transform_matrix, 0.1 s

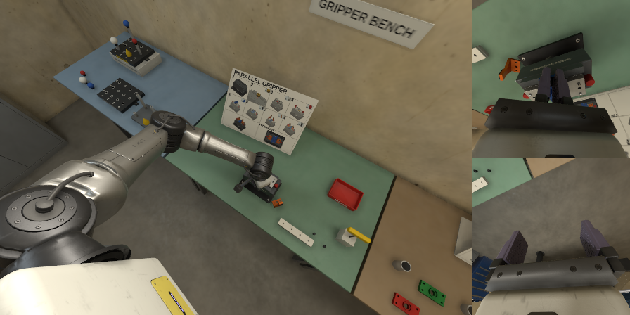R 368 -456 366, 0 0 -100, 0 -100 0, 94. L 453 167 118, 0 0 -100, 35 94 0, 8. Base. Head 45 64. Camera 204 44 898, 31 31 -90, 71 -71 0
right matrix: 1.000 0.001 0.000 0.368 0.001 -1.000 0.000 -0.456 0.000 0.000 -1.000 0.366; gripper: 0.094
left matrix: -0.937 0.350 -0.003 0.453 0.350 0.937 -0.003 0.167 0.002 -0.004 -1.000 0.118; gripper: 0.008
base: 0.000 0.000 0.000
head: 0.784 1.119

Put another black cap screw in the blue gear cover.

left matrix: -0.937 0.350 -0.001 0.453 0.350 0.937 0.000 0.167 0.001 -0.001 -1.000 0.117; gripper: 0.023
base: 0.000 0.000 -0.001
